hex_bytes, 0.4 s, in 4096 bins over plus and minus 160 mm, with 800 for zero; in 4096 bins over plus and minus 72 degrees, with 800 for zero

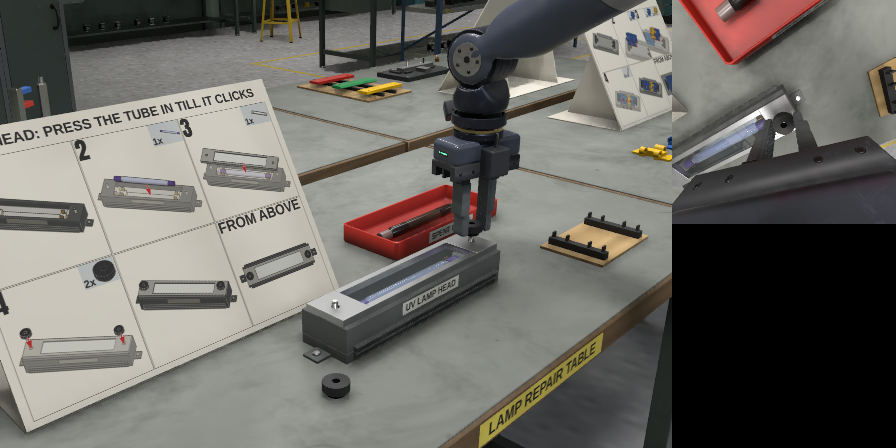R 182 387 968, 0 100 0, 85 0 53, 29. Base. Camera 1316, 0 37 93, 100 0 0

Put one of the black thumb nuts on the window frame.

7EF802851800800800FF6800800800
